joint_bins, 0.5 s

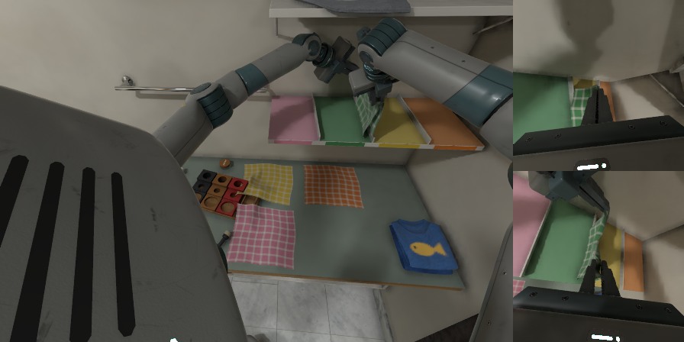R joints 107 10 -91 73 67 -79 28, 832 7 485, 67 -1 -74, 46 -78 42, 12. L joints 90 19 -69 46 88 -43 64, 990 104 482, 73 -52 -45, 24 -42 87, 2. Torso joints 755. Base. Camera 110 -83 834, 57 43 -71, 58 -82 -3

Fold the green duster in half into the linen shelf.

124 123 124 134 120 126 139 13 126 134 126 133 125 121 127 1 128 128 128 128
